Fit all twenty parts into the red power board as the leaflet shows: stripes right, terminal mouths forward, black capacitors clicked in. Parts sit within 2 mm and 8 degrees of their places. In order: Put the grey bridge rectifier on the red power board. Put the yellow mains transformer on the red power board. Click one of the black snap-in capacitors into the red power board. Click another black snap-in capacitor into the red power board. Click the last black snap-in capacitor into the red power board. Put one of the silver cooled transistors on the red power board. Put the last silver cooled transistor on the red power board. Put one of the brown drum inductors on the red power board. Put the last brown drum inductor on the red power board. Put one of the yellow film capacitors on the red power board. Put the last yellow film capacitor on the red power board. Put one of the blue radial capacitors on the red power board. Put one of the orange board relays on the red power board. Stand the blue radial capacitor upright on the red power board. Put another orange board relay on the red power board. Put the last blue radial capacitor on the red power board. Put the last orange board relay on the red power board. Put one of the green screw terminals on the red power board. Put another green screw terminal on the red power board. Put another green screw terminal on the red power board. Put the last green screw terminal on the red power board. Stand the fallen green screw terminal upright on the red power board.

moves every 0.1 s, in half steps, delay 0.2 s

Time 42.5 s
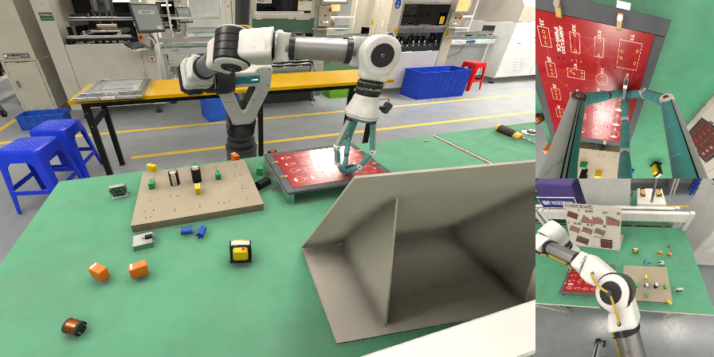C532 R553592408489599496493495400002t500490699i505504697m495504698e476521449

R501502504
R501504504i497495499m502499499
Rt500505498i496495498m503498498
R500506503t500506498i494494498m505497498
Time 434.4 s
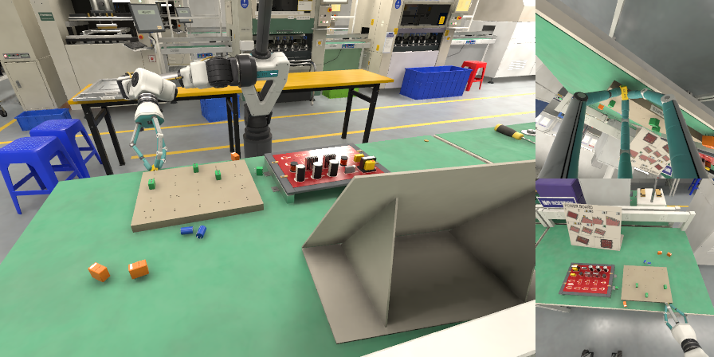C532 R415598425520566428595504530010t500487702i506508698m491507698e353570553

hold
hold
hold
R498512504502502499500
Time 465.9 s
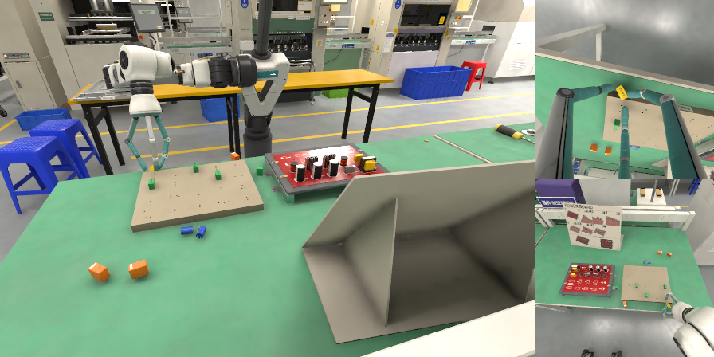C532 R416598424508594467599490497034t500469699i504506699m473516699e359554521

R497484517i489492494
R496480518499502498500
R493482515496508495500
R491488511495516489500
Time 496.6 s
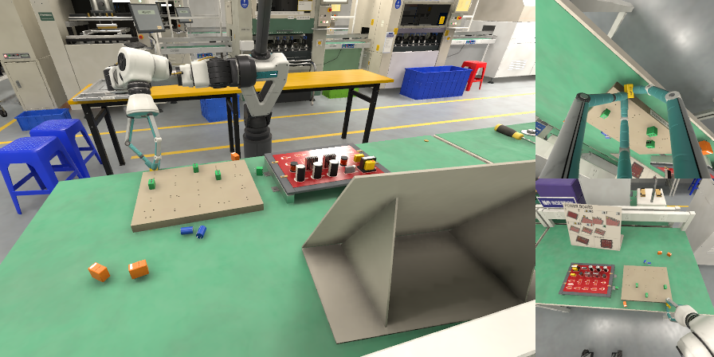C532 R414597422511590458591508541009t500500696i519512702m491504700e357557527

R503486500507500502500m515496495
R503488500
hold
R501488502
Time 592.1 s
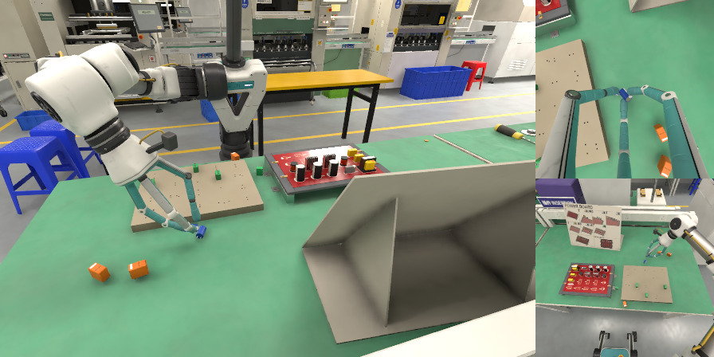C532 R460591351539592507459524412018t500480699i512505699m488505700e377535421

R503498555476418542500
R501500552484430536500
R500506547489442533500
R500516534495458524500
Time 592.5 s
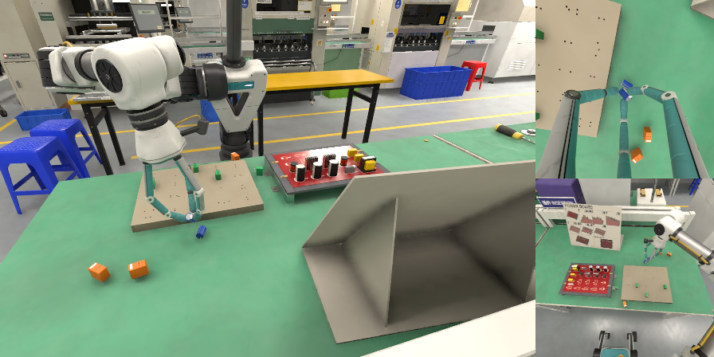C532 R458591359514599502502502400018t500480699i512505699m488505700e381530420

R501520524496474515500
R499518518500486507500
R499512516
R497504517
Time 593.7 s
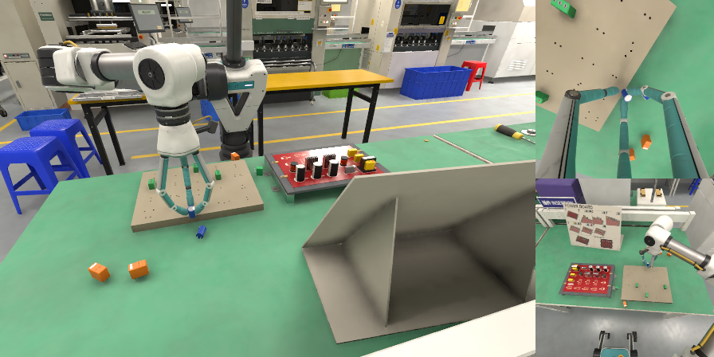C532 R456594368500600500526500404017t500480699i511505699m488505699e381529421

hold
Rm507500498
hold
hold
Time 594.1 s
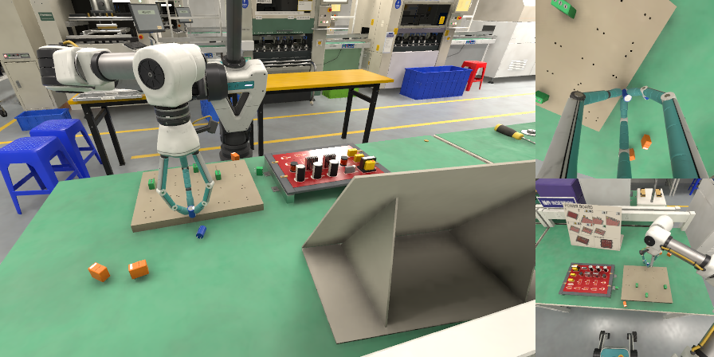C532 R456594368500600500526500404009t500489699i510505699m490504699e381529421

Ri493498498
hold
hold
hold
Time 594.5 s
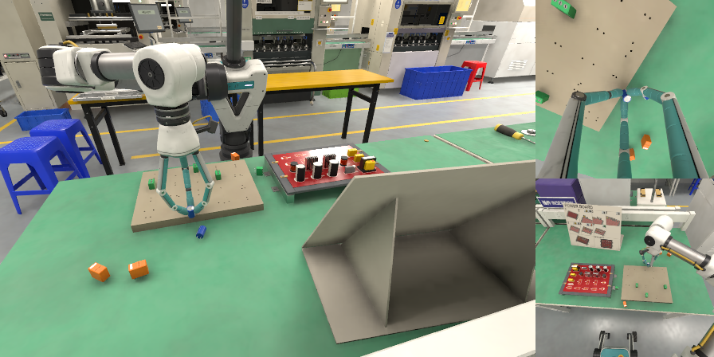C532 R456594368500600500526500404009t500489699i510505699m490505699e381529421

R504482502500494500500
R510466503500488500500
R524452519501470502500e518482497
R540450538504452502500e528476494
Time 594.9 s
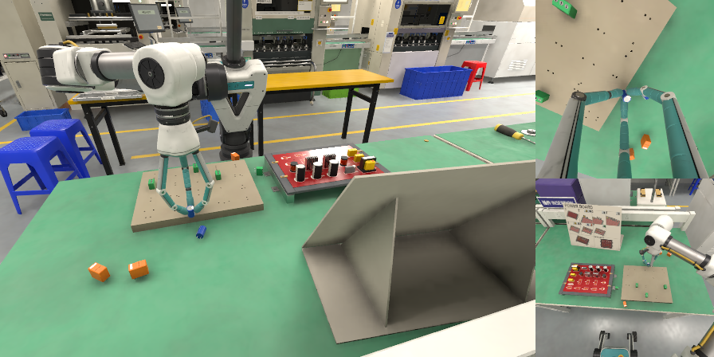C532 R456593368500600500528500404010t500489699i511505699m489505699e381529421

R554458557506430501500
R561468567508416501500
R565478572510408500500
R565484569512404499500e539504482
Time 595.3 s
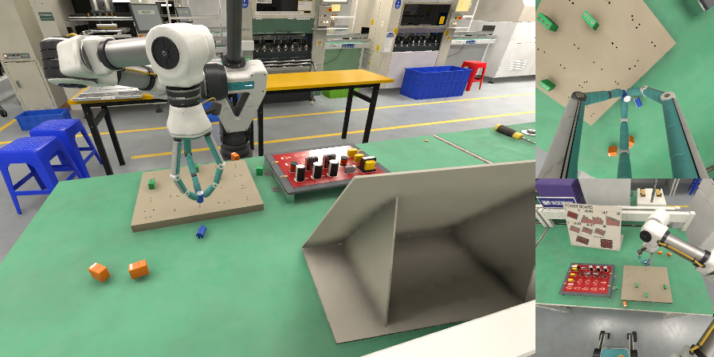C532 R462586374500600502553502415010t500489699i511505699m489505699e384525420

R564490567512400496500e541502482
R563492566511398495500
R560494565512396493500
R559496563514396492500
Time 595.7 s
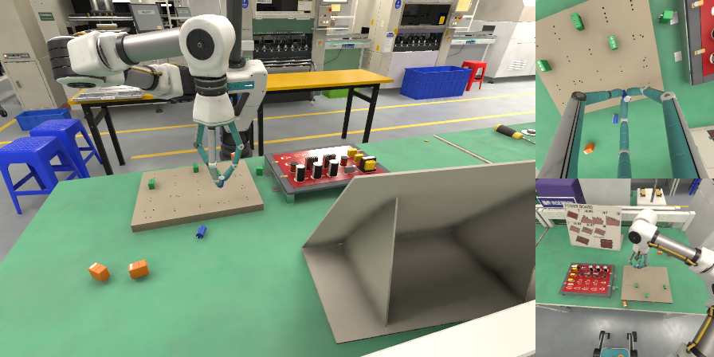C532 R472584385498600507589505455010t500489699i511505699m489505699e390525418

R559496563513396491500e543516481
R558498562515396489500e546516481
R556496563513396488500
R556498560513396488500e548510485
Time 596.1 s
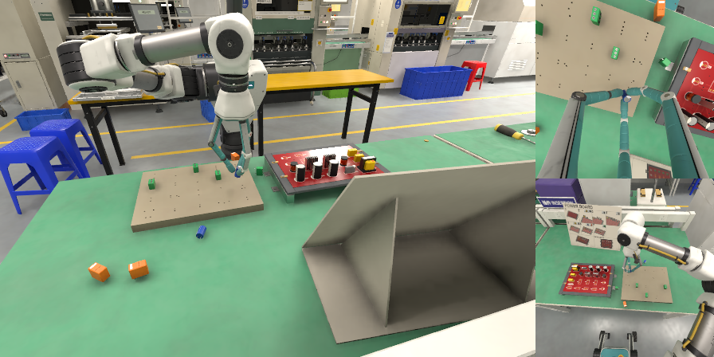C532 R482583395496599512599502512010t500489699i511505699m489505699e397526415

R558498559514396485500e549498489
R559498561515398484500e552500489
R560496565515398484500e552512487
R560498565514400482500e556508489
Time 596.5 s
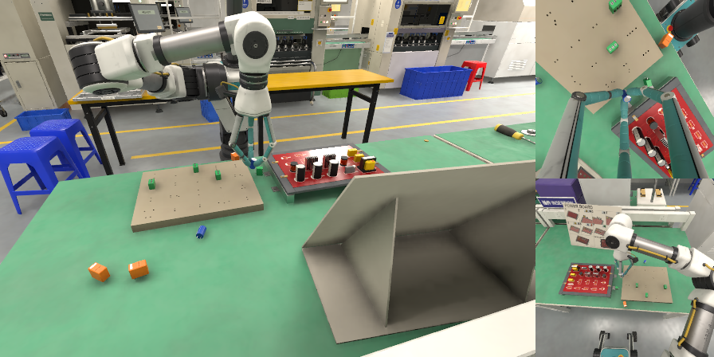C532 R490583405494598517576493564010t500489699i511505699m489505699e405527413

R562500568516402481500e556504491
R565500569515404479500e558506492
R566500570515410479500e563514491
R564502570513416481500
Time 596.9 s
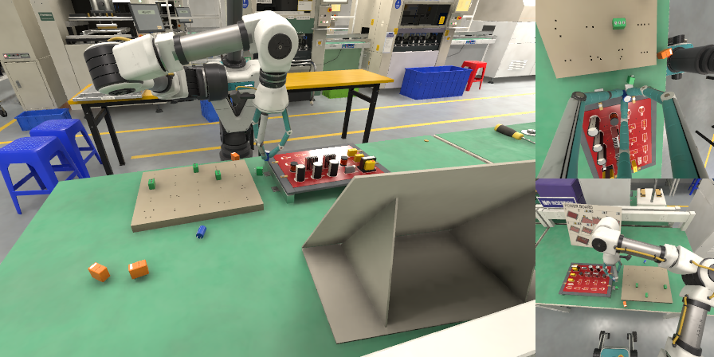C532 R500583416492597522530481593010t500489699i511505699m489505699e414527411

R559504563513430483500
R551508557509444486500
R538514542506464491500
R523520528504478495500
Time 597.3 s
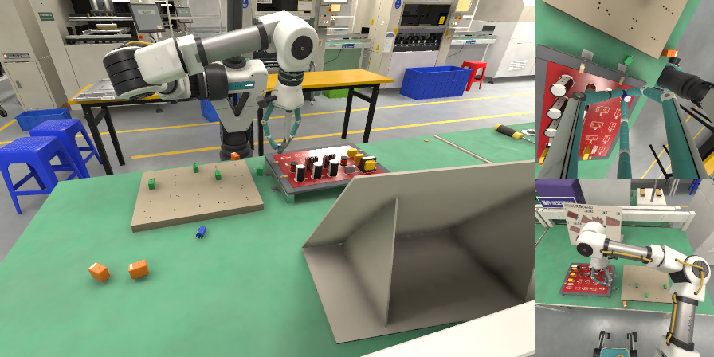C532 R509584427491596526484473595010t500489699i511505699m489505699e424529410

R511516515
hold
hold
hold
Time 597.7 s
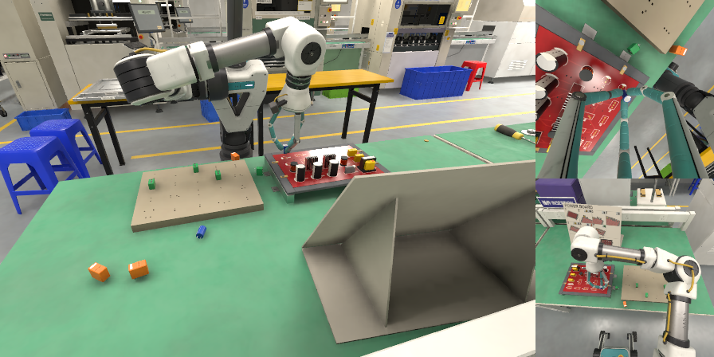C532 R513587431491596527471472591010t500489699i511505699m489505699e429533410

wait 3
R501500502
hold
hold
R498504501497502500500
R496508498497506500500
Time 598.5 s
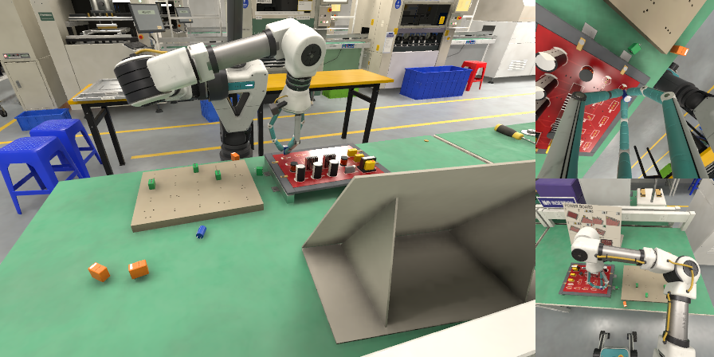C532 R513587431491596527471472591010t500489699i511505699m489505699e429533409

R496508498497506500500
R499506498
R501504502
hold
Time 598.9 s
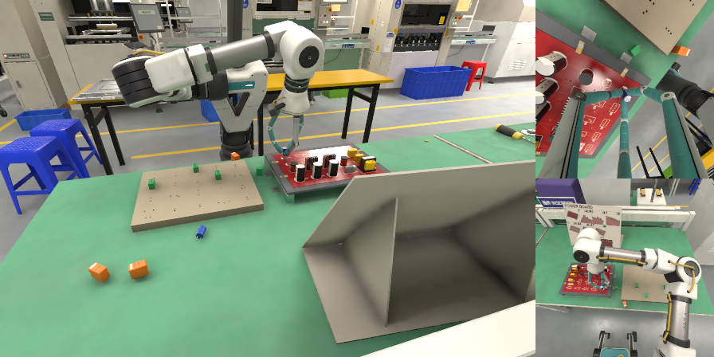C532 R513589431492596526473473592010t500489699i511505699m489505699e428534409

R501502502
R501502502
hold
hold
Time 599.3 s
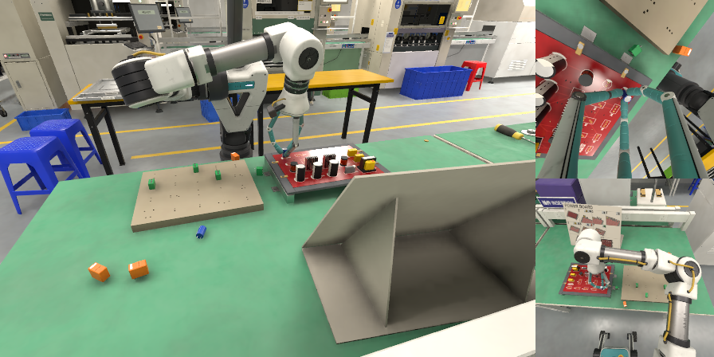C532 R513589430492596526473473592010t500489699i511505699m489505699e428534409

hold
R502502503
R502504503501500502500
R502506503
R501506502
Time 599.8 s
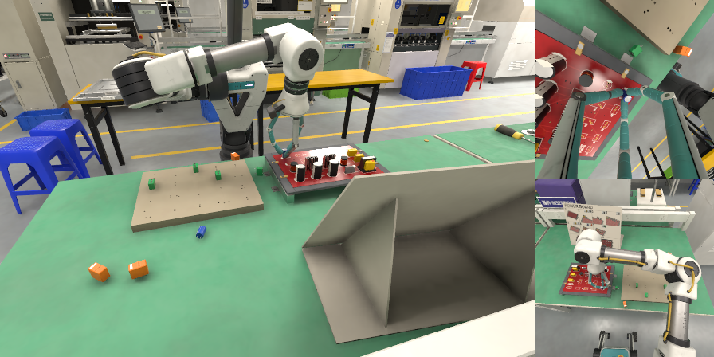C532 R513590430492596526473473592010t500489699i511505699m489505699e428535409

hold
hold
hold
R501502502i496499499m504500499
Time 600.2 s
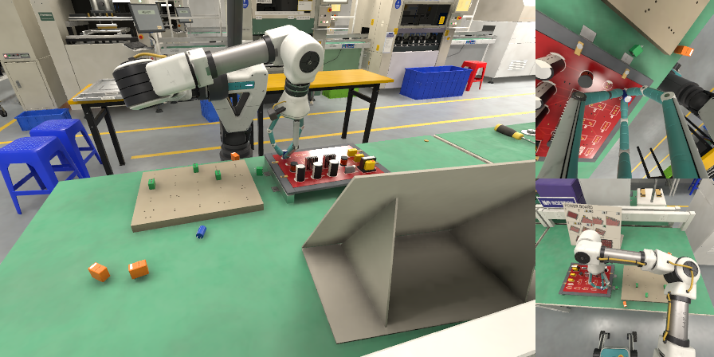C532 R513591430491596526474472592010t500489699i511505699m489505699e428535409

R501504502i499500500m501500500
R501502502t500499500i501500500m500501500
R501496504t500498500i501501500m500501500e498496501
R501476504t500497500i502501500m500501500e500486503
R498458501498504501500t500496500i502502500m499501500e496476505
R484452482498516504500t500494500i504504499m496503499e485474506
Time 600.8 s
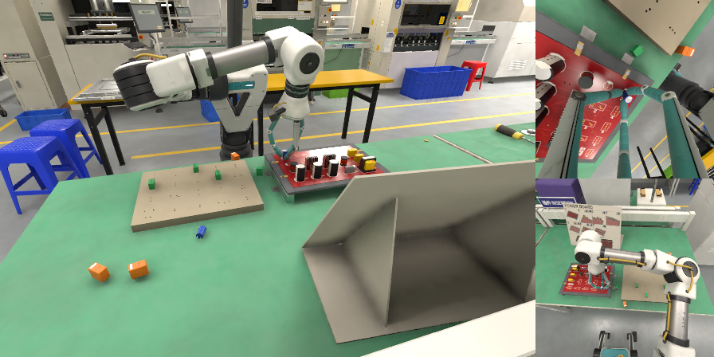C532 R513591430491596527474472592014t500488699i513505700m486506700e428535409

R468456459494534509500e468474506
R451468437492556513500i502502500m498502500e449474508
R442480424490572517500t500499500m500501500e442476508
R439490420490584520500e440478509
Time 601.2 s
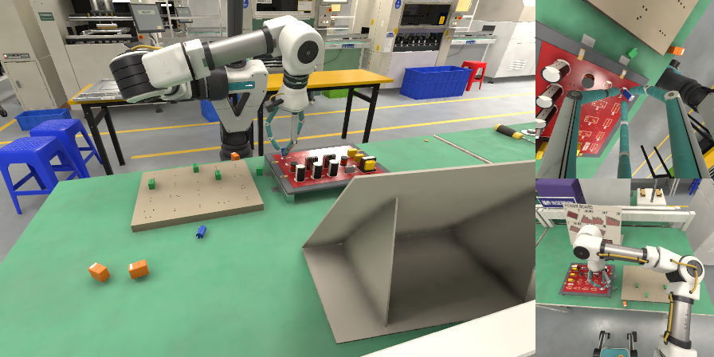C532 R511585428492596526481473594024t500482699i516509699m483509699e426531410

R439494420488590521500m501500500e445480510
R442496424487594522500e452476513
R444494427487596522500
R446496430488598521500
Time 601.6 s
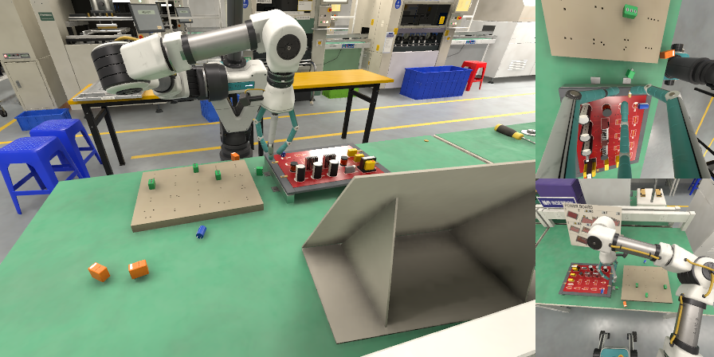C532 R502583415493597524525478594025t500481699i517509699m483509699e417527411

R448496432487598519500
R448498432487600519500e462484513
R449498433487602519500e471478514
R451498437489604518500e472482513
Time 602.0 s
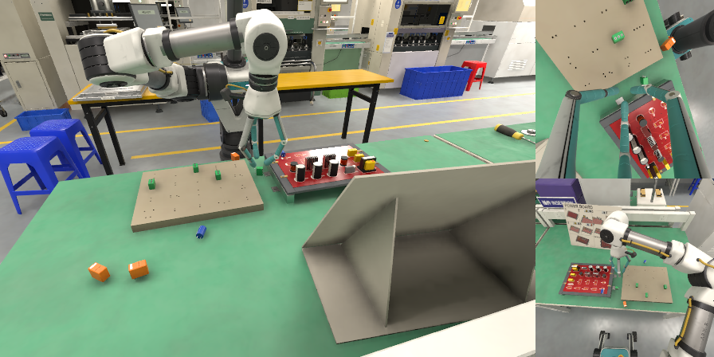C532 R493583402494598521572490568025t500481699i517509699m483509699e410523413

R451496437487604517500e475482513
R452496438487604517500e477484512
R452496438488604514500e479484513
R454498440488604514500e481486511
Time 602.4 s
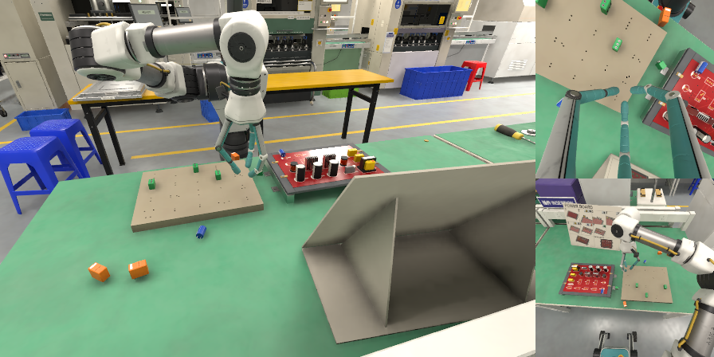C532 R485583391495598518598501518025t500481699i517509699m483509699e404520416

R452498438489604513500e483488510
R452494441489606513500e488490507
R454496440489606513500e492492506
R451498437491606511500e492494506
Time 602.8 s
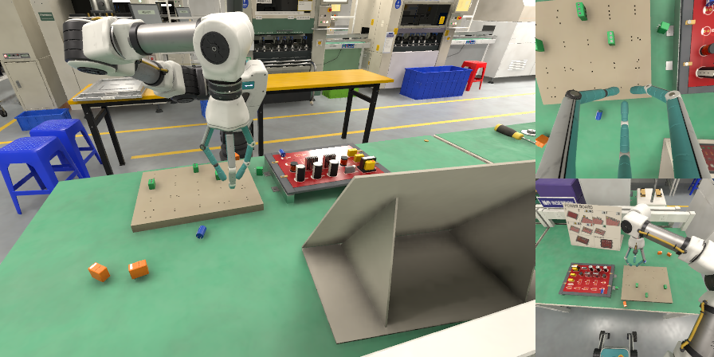C532 R477583380497599514592509461025t500481699i517509699m483509699e401516418

R450496438490606510500e492492506
R450496438489604508500e492494506
R450498438490604507500e495496504
R449498433492604506500e503496500
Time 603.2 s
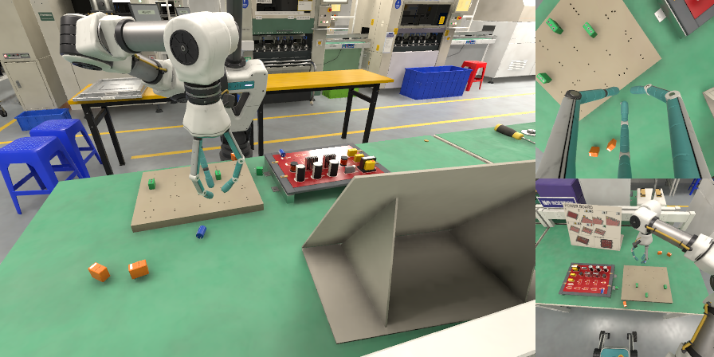C532 R469582369498599511553510416025t500481699i517509699m483509699e399514420

R449496433492604506500
R448496432492602506500
R445500429492600506500
R443504425494598505500e519510491
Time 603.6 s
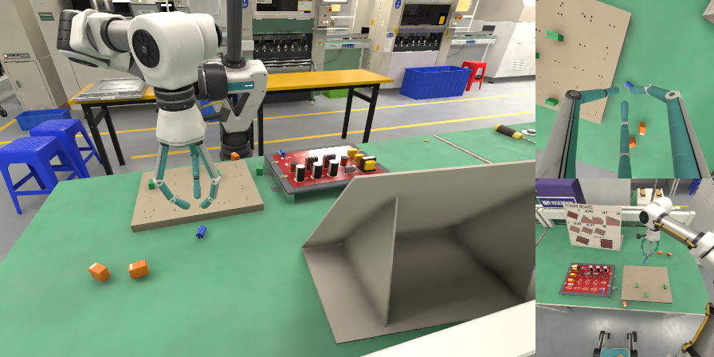C532 R461583358500600507498507400025t500481699i517509699m483509699e398513421

R440506425492596503500e522510486
R441510427494592502500e525516487
R444516430494584502500e529522482
R451526437494570502500
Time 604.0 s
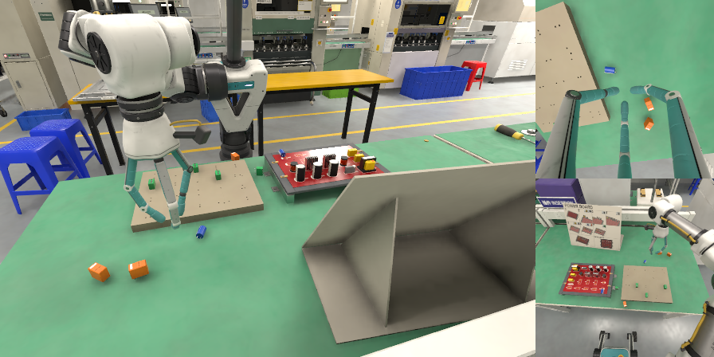C532 R452583346500600504445504416025t500481699i517509699m483509699e400514420

R461530447494556502500
R474532467496538501500
R487532482497524500500
R494524495
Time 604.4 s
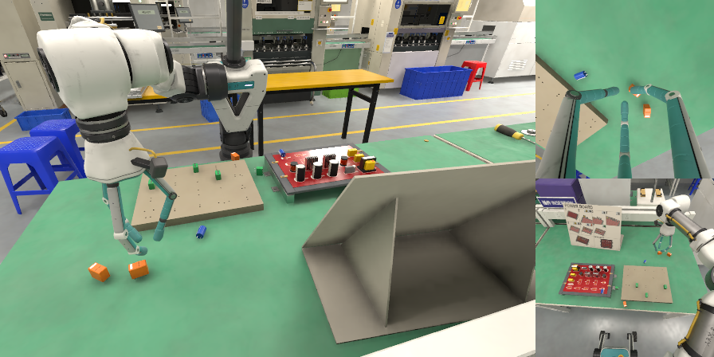C532 R444587334501600502416501446025t500481699i517509699m483509699e403516417

hold
hold
hold
hold
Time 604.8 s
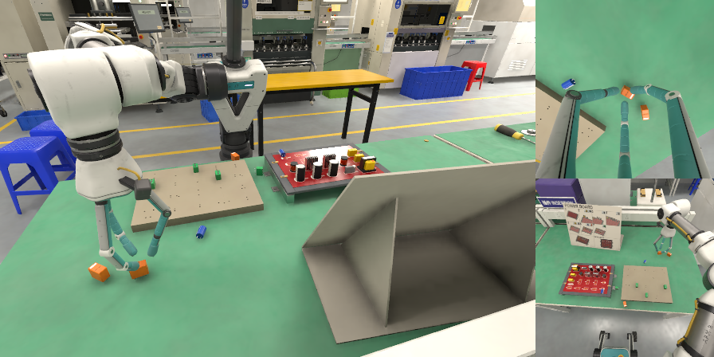C532 R442592332501600501410501455025t500481699i517509699m483509699e403519416

hold
hold
hold
R502496506
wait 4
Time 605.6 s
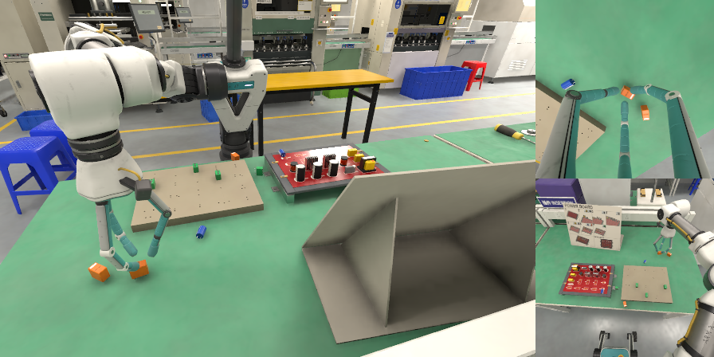C532 R442592332501600500411501455025t500481699i517509699m483509699e403519417

R502506503500500503500t500494500i504503500m495503500
R504516502498502504500
R505522504
R502522503m499501500
R501516504
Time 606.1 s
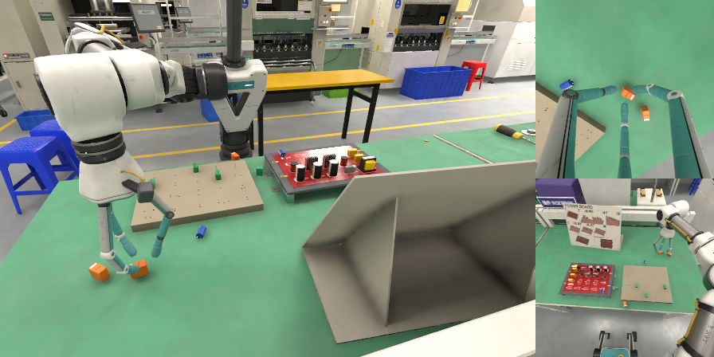C532 R442594332500600500410500456035t500476699i520512699m479512699e403519416

R500512503
hold
hold
hold
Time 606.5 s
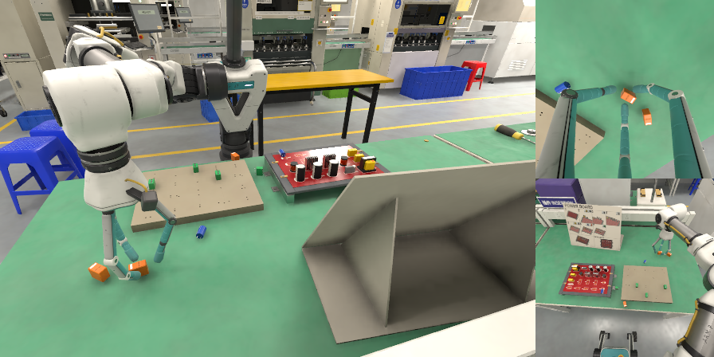C532 R442597332499600500410499456036t500475699i521512699m479512699e402520416

hold
R502500503t500505500i495497500m505497500
Rt500511500i490495500m510494500
Rt500512500i490495500m510494500
R501498504t500504499i495497499m505497499
Rt500507497i490494496m510495496
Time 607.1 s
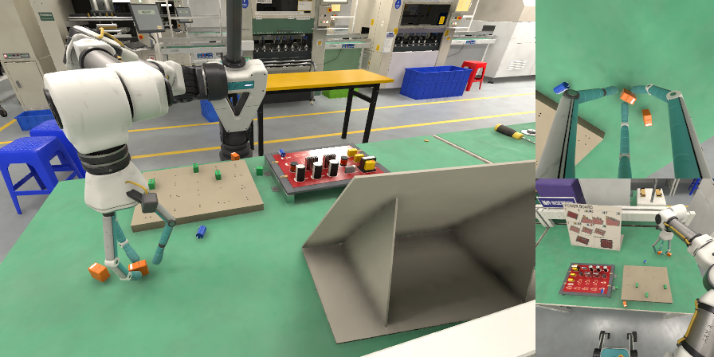C532 R442597332499600500410499456026t500480699i516509700m483510700e402521416

Rt500510496i484491493m516492493
R501496502t500511496i483492493m517492493
R501490502t500509497
R502474503t500508497
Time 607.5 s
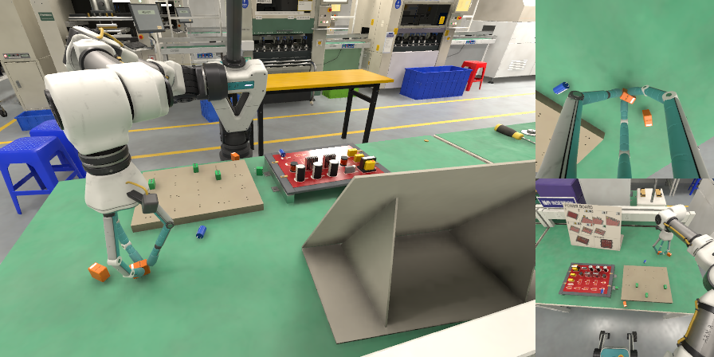C532 R442597332499600500410499456013t500489698i512506699m488506699e402521416

R504452505e518488501
R507422510500496500500e524476505
R517398517500490500500e531468509
R542394544500482500500e519458513
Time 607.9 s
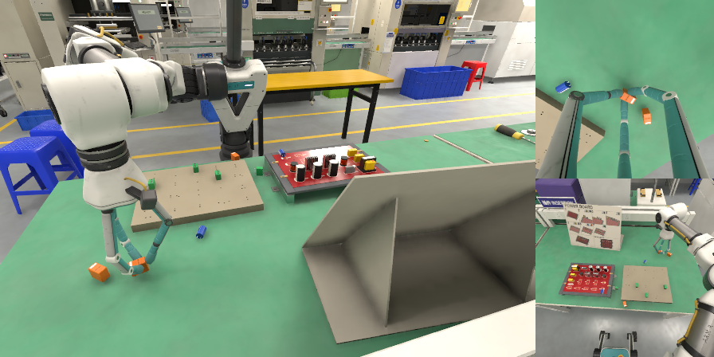C532 R442595332499600500410499456012t500489697i512506699m488506699e403519416

R569406571500476500500e510452520
R592430596500468500500t500506499i483494494m517494494
R605454606501464502500
R610474610501460502500
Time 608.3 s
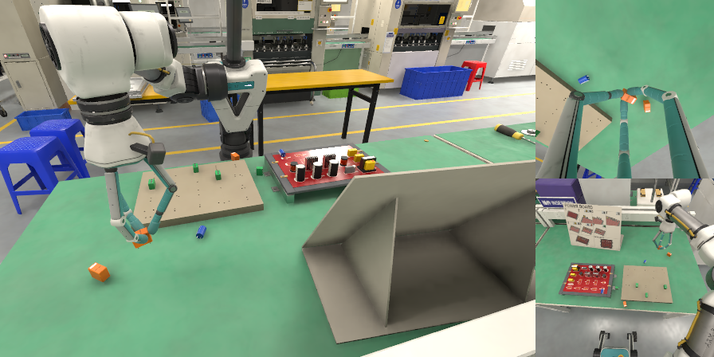C532 R447579337500600499414499449011t500491697i512505698m488505698e404512419

R611486612502458499500e506474515
R610494613502454499500t500506497i482495493
R607496615502454499500
R605498614502452499500
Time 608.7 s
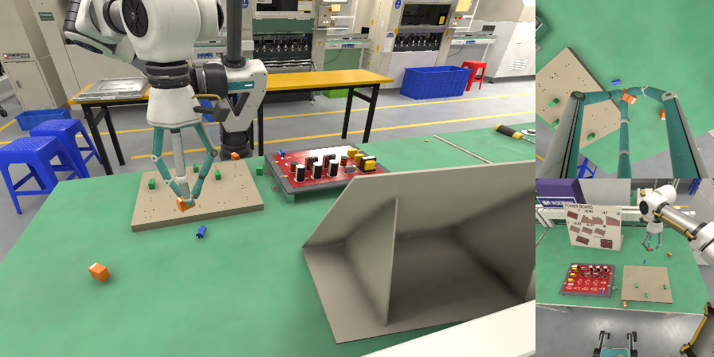C532 R464574354499600499427499432011t500491698i512505698m488505698e404505423

R606496611502452499500t500505498m518495493e530486503
R608496610502450499500e540484503
R609496608502448499500e547484503
R608496610502450499500
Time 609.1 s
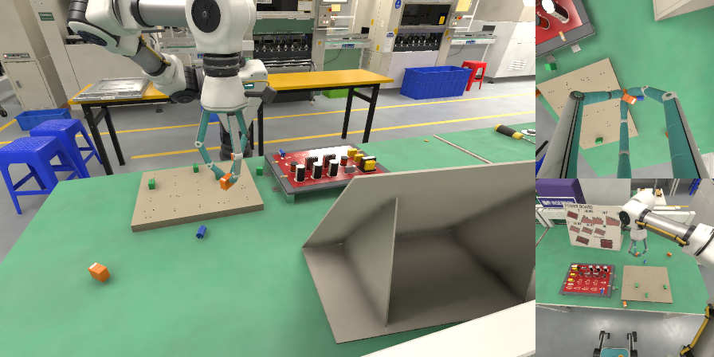C532 R481574372499600499447499415010t500491697i511505698m488505698e406502425

R608496610502450499500
R606498611502450499500i481495493
R607498612500452500500m519495493e570492501
R609500611500454500500t500504499e575492504
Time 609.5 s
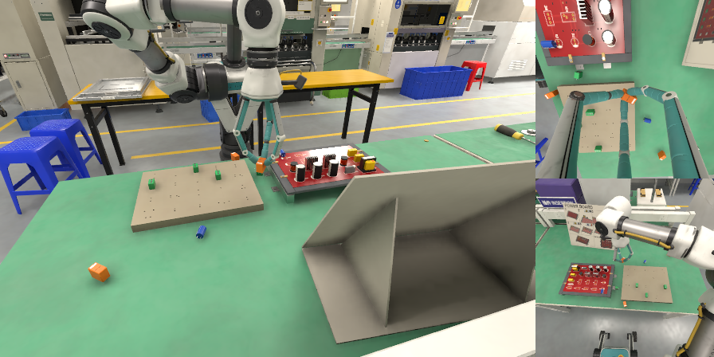C532 R498573389500600499473499404010t500491697i512505698m488505698e414498426

R611500615500456500500i481496493e585492507
R614502615502458499500m519496493e589498507
R612506616502460499500e591500510
R607514612502464499500e593504511
